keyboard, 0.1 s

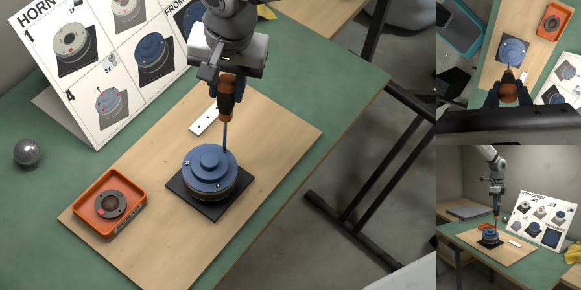R 18 766 587, 0 100 0, -97 0 24, 29. Camera 1014, 1 84 54, 100 -1 0

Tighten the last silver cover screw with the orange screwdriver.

> e12 x29
